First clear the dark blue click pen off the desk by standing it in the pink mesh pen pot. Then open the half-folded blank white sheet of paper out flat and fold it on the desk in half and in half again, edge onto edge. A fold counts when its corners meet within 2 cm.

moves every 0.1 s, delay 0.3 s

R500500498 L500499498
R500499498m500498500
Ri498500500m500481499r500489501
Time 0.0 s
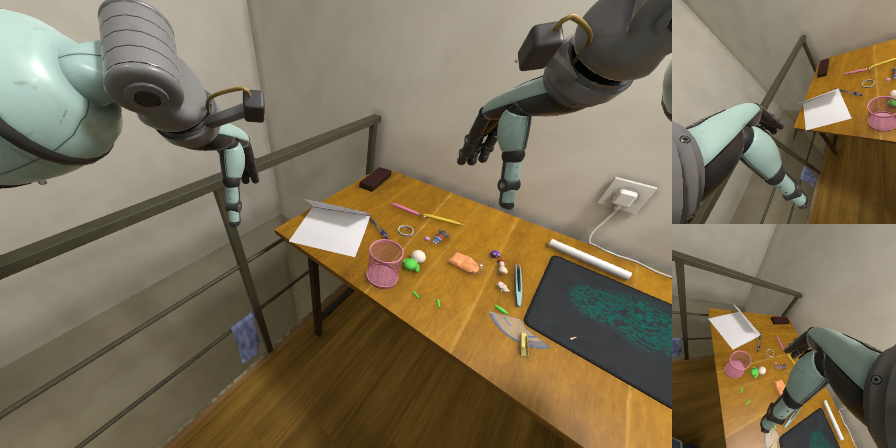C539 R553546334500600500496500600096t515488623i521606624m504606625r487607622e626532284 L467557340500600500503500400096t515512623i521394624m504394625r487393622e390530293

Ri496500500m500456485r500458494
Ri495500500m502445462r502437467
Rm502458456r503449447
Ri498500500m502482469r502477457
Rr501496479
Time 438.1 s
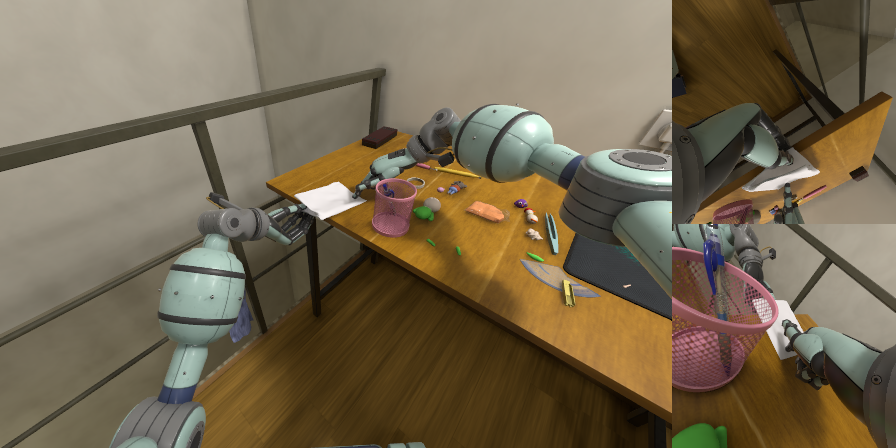C539 R530595395489599502402489518000t555604574i521609623m505540564r490538559e585542314 L483596385565491575494400493000t515461625i520448626m504449626r487453622e443615275

R504500496 L500499499
R504500496
R503500496500499500500
R502500496
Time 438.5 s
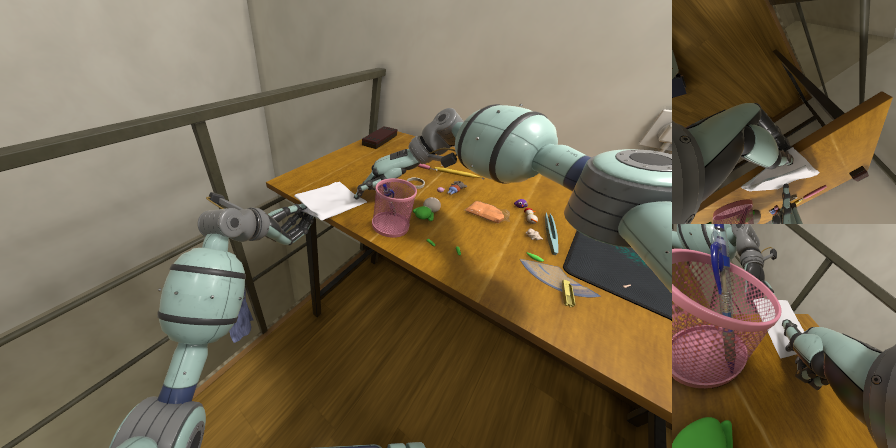C539 R531595394489599502402489518000t555604574i521610622m505540564r490538559e587542313 L483596385565491575494400493000t515461625i520448626m504449626r487453622e443615275

R501500496
R501499496
hold
hold
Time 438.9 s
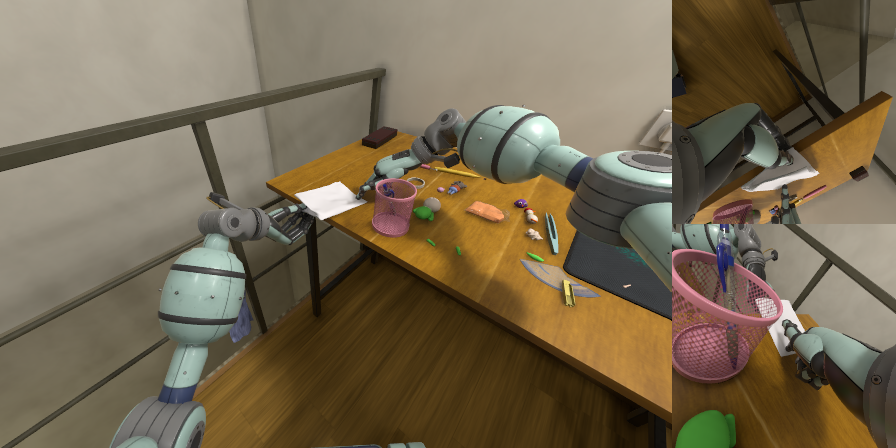C539 R532595394489599502402489517000t555604574i521610623m505540564r490538559e587542313 L483596385565491575494400493000t515461625i520448626m504449626r487453622e443615275

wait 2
R500498497
R500497497
R499494497
R499491497
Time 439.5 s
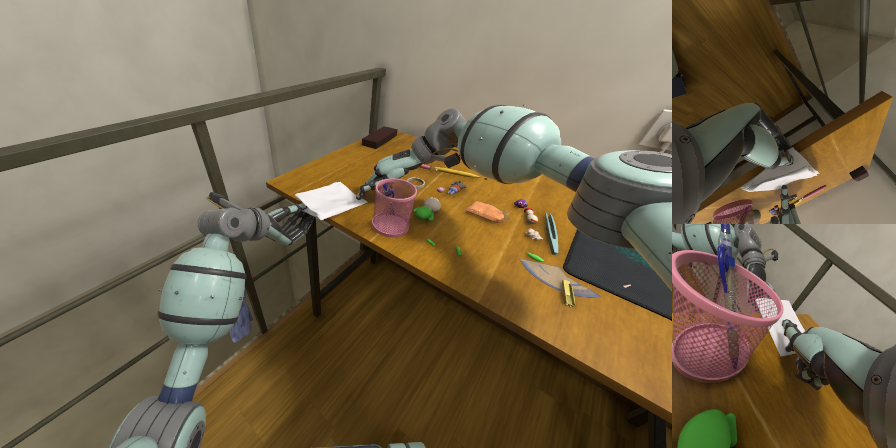C539 R532595394489599502402489517000t555604574i521609623m505540564r490538559e587542313 L483596385565491575494400493000t515461625i520448626m504449626r487453622e443615275

R498489497
R498490497
R496492497 L499499500
R495494497501501500500 L498499501
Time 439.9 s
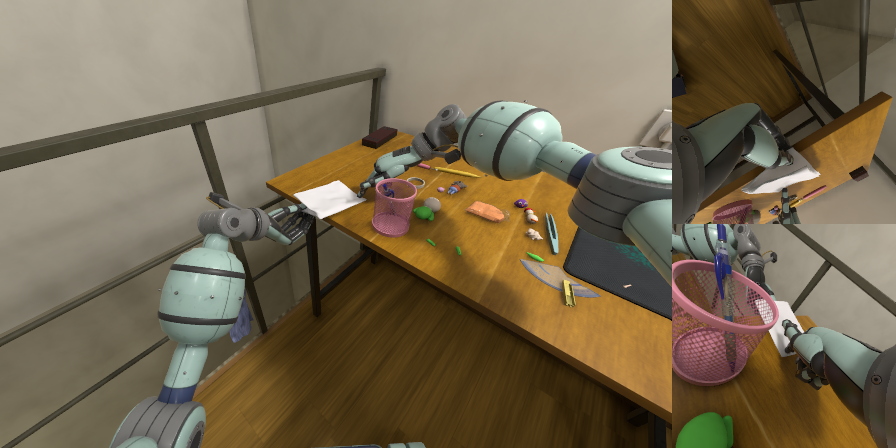C539 R532592394489599502402489517000t555604574i521606624m505540564r490538559e587541313 L483596385565491575494400493000t515461625i520448626m504449626r487453622e443615275

R493495497 L497498502
R492496498 L496499502
R491497498500501500500 L495499502
R494498497
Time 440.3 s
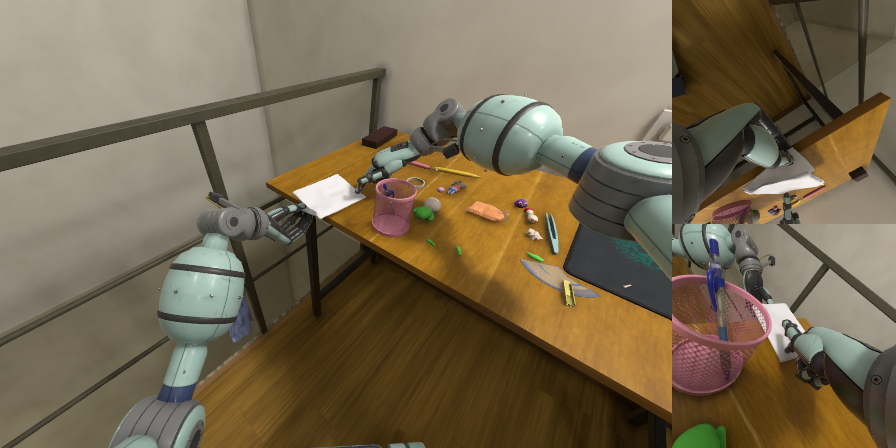C539 R530590394489599502402489518000t555604574i521606624m505540564r490538559e587539313 L482595386565491575494400493000t515461625i520448626m504449626r487453622e442614276

L499499500
hold
hold
R502500497 L501499498
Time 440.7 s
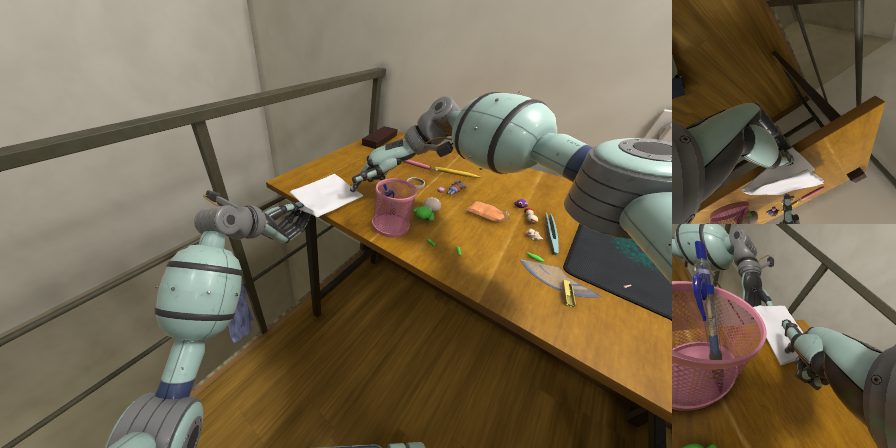C539 R528589394489599502402489519000t555604574i521606624m505540564r490538559e585539314 L480596387565491575494400493000t515461625i520448626m504449626r487453622e442614276

R503500497 L502500497
R500499498 L501500499
R495498498 L498499501
R493498497500500499500 L496499502
R496498497 L497499501
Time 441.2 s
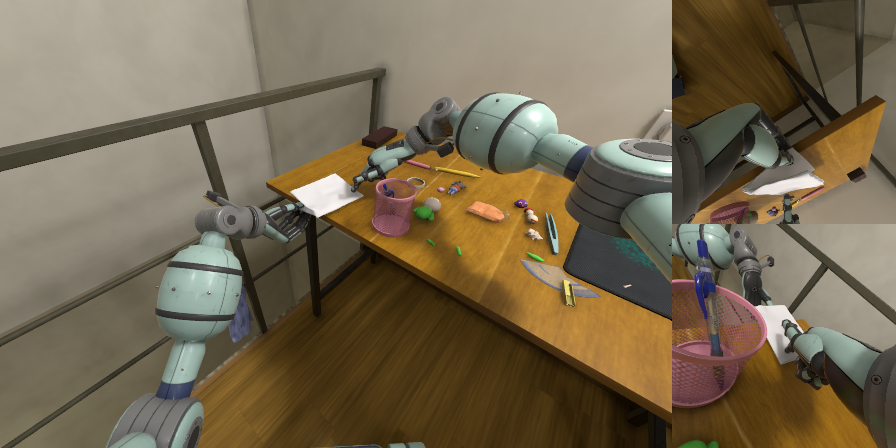C539 R528589394489599502402489519000t555604574i521606624m505540564r490538559e585539314 L481596386565491575494400493000t515461625i520448626m504449626r487453622e442614276

L499499500
hold
hold
hold
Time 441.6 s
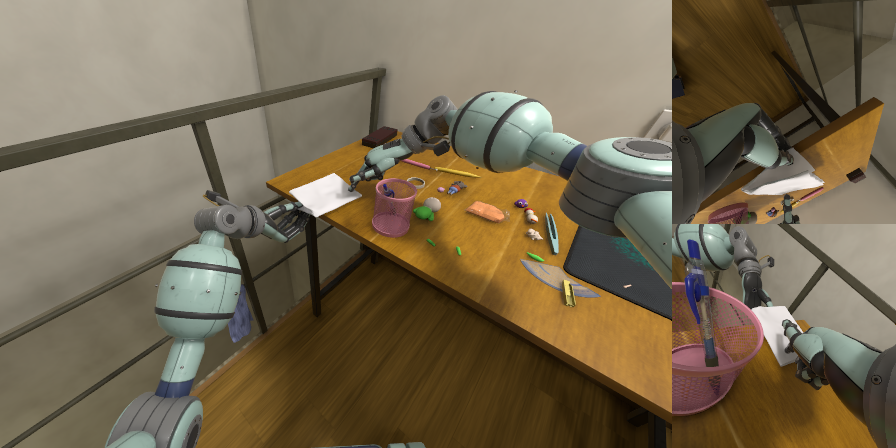C539 R526589395490599502402490519000t555604574i521606624m505540564r490538559e584539314 L480596387565491575494400493000t515461625i520448626m504449626r487453622e442614277

hold
hold
hold
R500499497
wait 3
R500499497 L500499500
R499499497 L499499500
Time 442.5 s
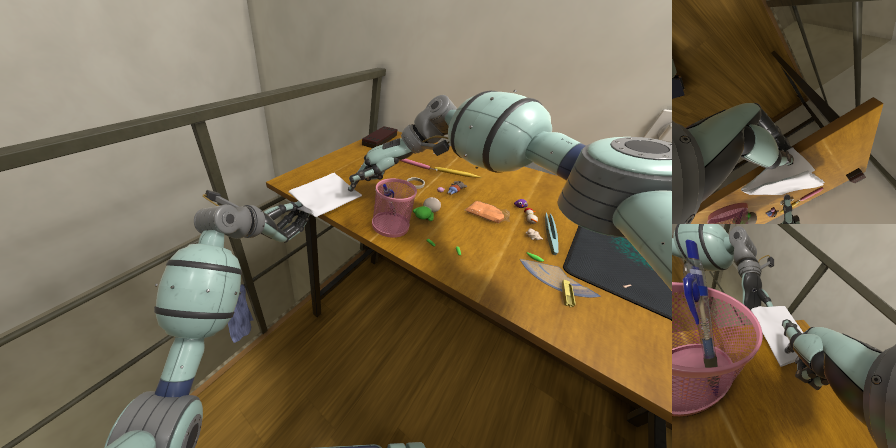C539 R526589395490599502402490519000t555604574i521606624m505540564r490538559e584539314 L480596388565491575494400493000t515461625i520448626m504449626r487453622e441614277

R498500498500501501500 L498499501
R497500499 L497499501
R497500499500501501500 L497499502
R497500498 L497500502
R499502498 L498500501
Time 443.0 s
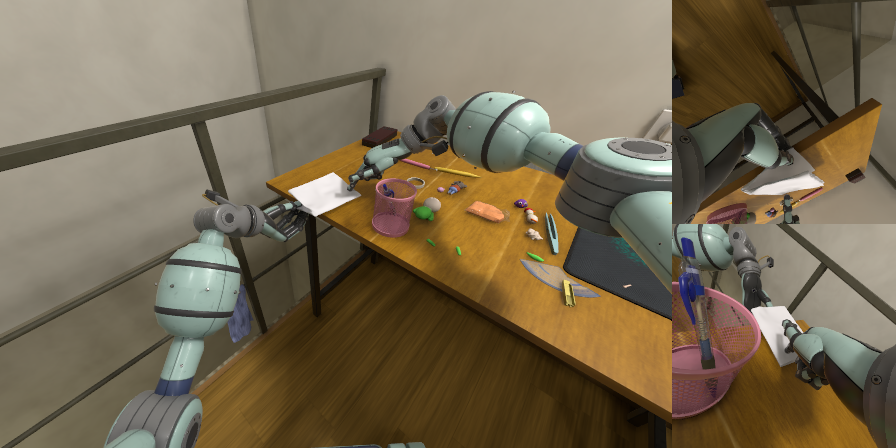C539 R526589395489599502403489520000t555604574i521606624m505540564r490538559e582539315 L479596388565491575494400493000t515461625i520448626m504449626r487453622e441613277

R499504497501501500500 L499499500
R499506497
R500507496
R500506496 L500500499
